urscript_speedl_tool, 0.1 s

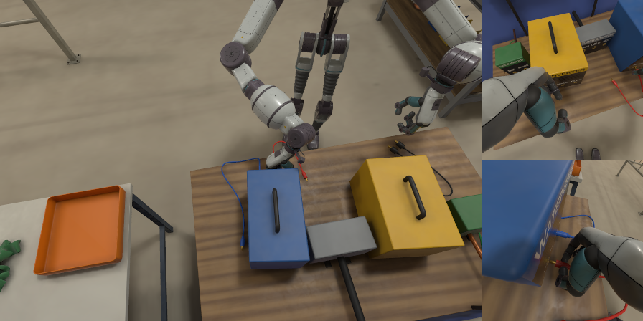R 112 1101 493, 20 94 -28, -96 24 11, 1, tips 25 42 133, 28 71 136, 9 56 79. L 551 861 617, -39 85 35, -16 -44 89, 13, tips 24 -34 133, 26 -82 135, 9 -54 93. Base. Camera 1148, -5 88 47, 100 6 0

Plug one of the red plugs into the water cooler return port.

speedl(in_tool([0.015, 0.003, -0.003, 0.03, 0.10, -0.11]), a=5) # right
rq_move(255) # right
set_thumb([0.000, 0.000, 0.000]) # right
set_index([0.000, 0.000, 0.000]) # right
set_middle([0.000, 0.000, 0.000]) # right
speedl(in_tool([0.000, 0.000, 0.000, 0.00, 0.00, 0.00]), a=5) # left
rq_move(228) # left
set_thumb([0.000, 0.000, 0.000]) # left
set_index([0.000, 0.000, 0.000]) # left
set_middle([0.000, 0.000, 0.000]) # left
set_base([0.000, 0.000, 0.00])
